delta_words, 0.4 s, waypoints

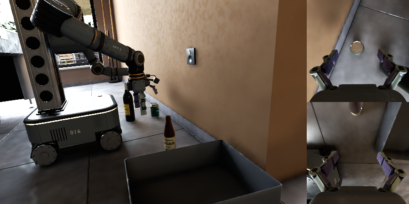R -81 253 789, 0 100 0, 30 0 -95, 106. L -49 329 1404, 38 80 -47, -78 0 -63, 106. Camera 508, -2 26 96, 100 9 0

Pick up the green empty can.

R right 0 tipaway 0 open 1 L right 5 down 22 near 5 tipaway 0 close 15
